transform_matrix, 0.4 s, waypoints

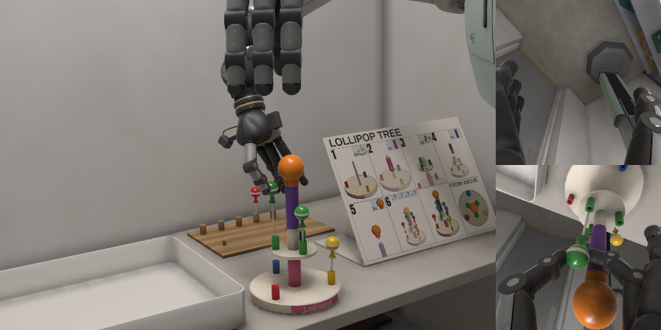R 475 -197 227, -27 32 -91, -45 -88 -18, 19, tips 0 -20 144, 23 79 145, 0 17 145, -23 86 142. L 389 403 506, 0 0 -100, 0 -100 0, 126, tips 0 76 145, 23 -74 147, 0 -74 147, -23 -74 147. Base. Camera 315 1023 562, 16 -96 -23, -99 -15 -4
right matrix: 0.855 -0.446 -0.265 0.475 -0.357 -0.876 0.325 -0.197 -0.378 -0.183 -0.908 0.227; gripper: 0.019; thumb: 0.000 -0.020 0.144; index: 0.023 0.079 0.145; middle: 0.000 0.017 0.145; ring: -0.023 0.086 0.142
left matrix: 1.000 0.000 -0.002 0.389 0.000 -1.000 -0.002 0.403 -0.002 0.002 -1.000 0.506; gripper: 0.126; thumb: 0.000 0.076 0.145; index: 0.023 -0.074 0.147; middle: 0.000 -0.074 0.147; ring: -0.023 -0.074 0.147
base: 0.000 0.000 0.000

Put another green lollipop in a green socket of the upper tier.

right matrix: 0.853 -0.449 -0.265 0.474 -0.359 -0.874 0.327 -0.197 -0.379 -0.184 -0.907 0.224; gripper: 0.005; thumb: 0.000 0.003 0.134; middle: 0.000 -0.016 0.128; ring: -0.023 0.089 0.140
left matrix: 1.000 0.000 -0.001 0.390 0.000 -1.000 -0.001 0.402 -0.001 0.001 -1.000 0.506
base: 0.000 0.000 0.001
